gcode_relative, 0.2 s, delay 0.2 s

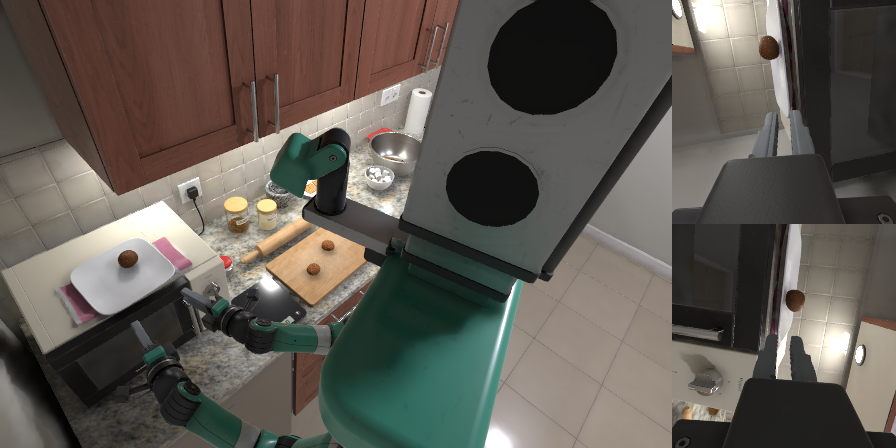R 557 33 314, 98 -7 -17, 17 -1 99, 12. L 584 163 314, 93 -33 -17, -16 6 -98, 12. Base. Camera 4 403 1140, 30 -67 -68, -87 -48 8

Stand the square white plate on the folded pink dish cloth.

M2
